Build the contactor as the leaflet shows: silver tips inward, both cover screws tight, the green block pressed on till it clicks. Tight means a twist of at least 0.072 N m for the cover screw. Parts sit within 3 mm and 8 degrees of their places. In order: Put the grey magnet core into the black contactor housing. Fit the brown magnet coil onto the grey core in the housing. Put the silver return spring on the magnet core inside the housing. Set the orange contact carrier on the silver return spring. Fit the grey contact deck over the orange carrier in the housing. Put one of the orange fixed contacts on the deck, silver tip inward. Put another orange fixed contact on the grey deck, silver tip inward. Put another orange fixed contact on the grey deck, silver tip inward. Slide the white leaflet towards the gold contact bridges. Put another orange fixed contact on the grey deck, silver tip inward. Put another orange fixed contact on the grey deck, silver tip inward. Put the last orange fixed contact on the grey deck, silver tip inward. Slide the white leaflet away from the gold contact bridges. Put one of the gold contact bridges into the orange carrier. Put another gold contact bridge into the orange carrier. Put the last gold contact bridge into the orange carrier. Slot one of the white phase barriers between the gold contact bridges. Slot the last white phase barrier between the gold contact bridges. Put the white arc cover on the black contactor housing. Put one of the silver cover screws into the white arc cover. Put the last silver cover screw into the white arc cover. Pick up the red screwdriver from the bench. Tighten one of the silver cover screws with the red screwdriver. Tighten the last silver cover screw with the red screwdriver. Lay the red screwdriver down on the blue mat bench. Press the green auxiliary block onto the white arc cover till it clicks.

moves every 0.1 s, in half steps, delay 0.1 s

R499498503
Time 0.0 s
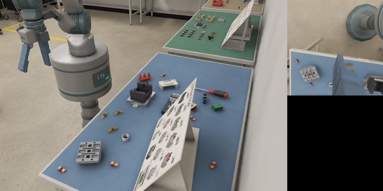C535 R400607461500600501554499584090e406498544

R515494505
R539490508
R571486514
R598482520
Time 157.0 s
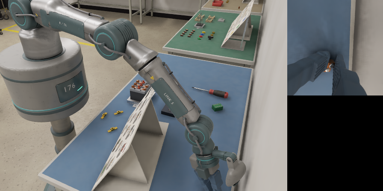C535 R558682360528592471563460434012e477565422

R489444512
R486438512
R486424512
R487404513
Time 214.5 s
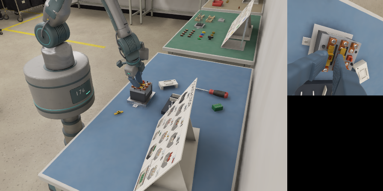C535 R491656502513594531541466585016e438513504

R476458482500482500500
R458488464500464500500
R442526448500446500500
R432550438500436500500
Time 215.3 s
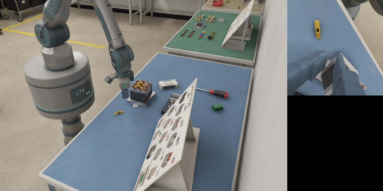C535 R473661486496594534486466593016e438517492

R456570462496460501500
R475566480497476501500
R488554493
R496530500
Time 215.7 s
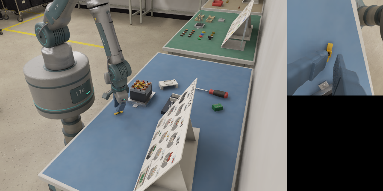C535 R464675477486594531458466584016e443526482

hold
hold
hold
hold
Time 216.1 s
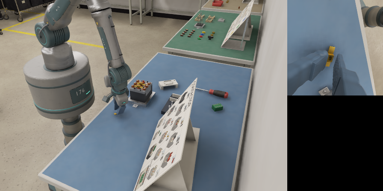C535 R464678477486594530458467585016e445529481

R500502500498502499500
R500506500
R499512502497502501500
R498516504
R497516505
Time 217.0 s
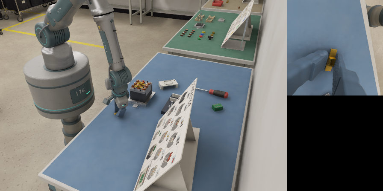C535 R464683478486595529460468586016e447532480

hold
R497500501
R498498499500500500492
R498498499500500500492
R497498501500500500488
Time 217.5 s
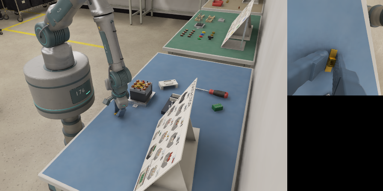C535 R464683478486595529460468586015e447532480

hold
hold
hold
R499472502
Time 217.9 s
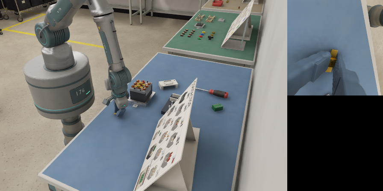C535 R464683477486595529460468586011e447532479

R499442502
R506404507
R510390516500496500500
R517410521500472500500
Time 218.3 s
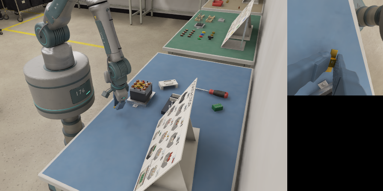C535 R464670478487595528459469586011e442525484

R518446527502446501500
R524470532501430503500
R527478534500426503500
R528480537500426500500
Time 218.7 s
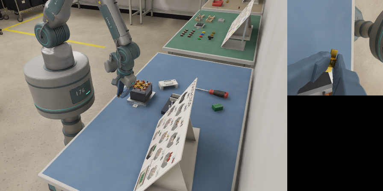C535 R469659483476595522431468565011e440518495

R530482537500428500500
R531482539500428500500
R533482540500428500500
R533482538500428500500
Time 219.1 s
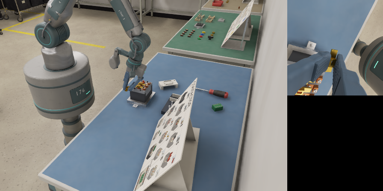C535 R475656491468595507408467522011e444517505

R533482537500428500500
R533482537500428500500
R535482537500428498500
R534482538500428498500
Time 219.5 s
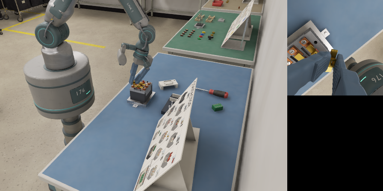C535 R482653498469595491409467474011e446516515

R533482538500428500500
R534484538500428500500
R535486537498430499500
R531498534500434497500
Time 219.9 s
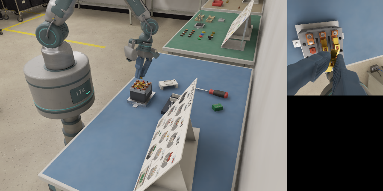C535 R489650505476595478430467436011e446514524

R526512528502444499500
R514534517500466500500
R507544508
R499532503
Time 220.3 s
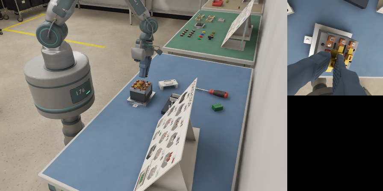C535 R495654511486594470460467415011e447515529

R497510499501500497500
hold
hold
hold
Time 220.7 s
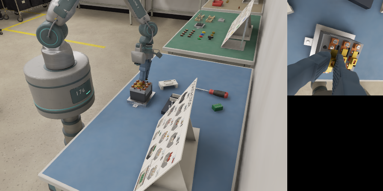C535 R495657511487595471460468414011e450517530

hold
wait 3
R496500497
R496502497500498500500
R496504495498498501500
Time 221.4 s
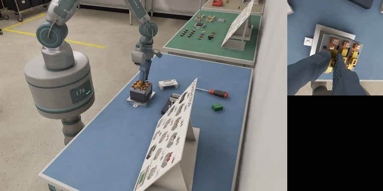C535 R495657511487595471459468414011e450517530

R495506498
R495506498
R496506500
R497506499
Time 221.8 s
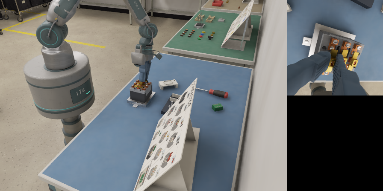C535 R495659510486594470461467414011e451518530

R497508499
R497508499
hold
hold
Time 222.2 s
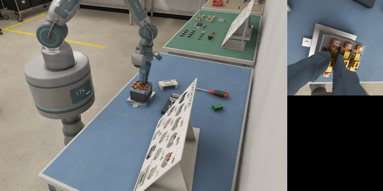C535 R495660510486594470460467414011e452519530

hold
hold
R497496499500500500514
R497494499500500500505
hold
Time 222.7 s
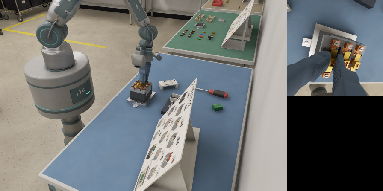C535 R495661510486594470460467414011e452519530

hold
hold
hold
hold
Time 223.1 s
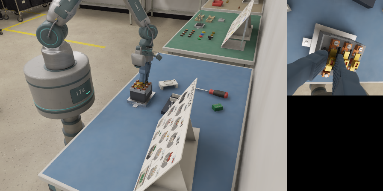C535 R495660510486594470460467414016e452519530

R498490501
R497482499
R497472499
R499464498500502500500
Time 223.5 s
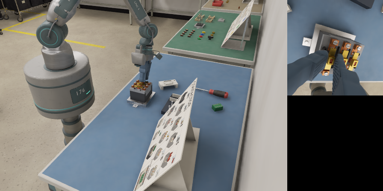C535 R495658510486594470461467414016e451518530

R506454495502510499500
R517452490504520498540
R530472483507542496540
R540500481508560493540
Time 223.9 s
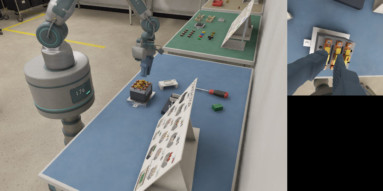C535 R497650509485595473452469418017e447515529

R548520478509570492538
R552524477508570491500
R551524477507570490500
R552524475505572489500
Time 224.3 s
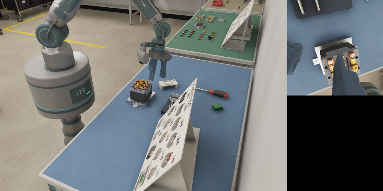C535 R506653505480597485421475444061e454521522

R552524475505572487500
R554524475505570487500
R553524475503570486500
R553524475499570486500
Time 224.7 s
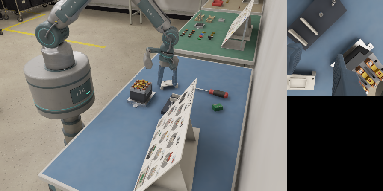C535 R519659500484599499401484496062e461529515

R550526477498568486500
R541528480498562488500
R527538484498538492500
R514542492499514496500
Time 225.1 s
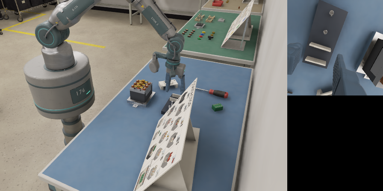C535 R529666495492600503409492541062e465536511

R505530497
R500510500501500497500
hold
hold
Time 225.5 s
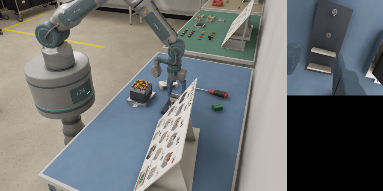C535 R530671495493600503410493543062e468540509

hold
R496502495
R493508494
R493520494
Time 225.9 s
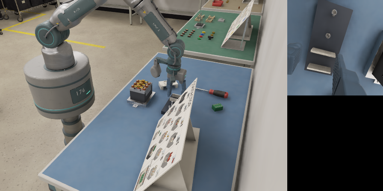C535 R530671495494600503410493543062e468540509

R495526498
R496520500
hold
R497496499
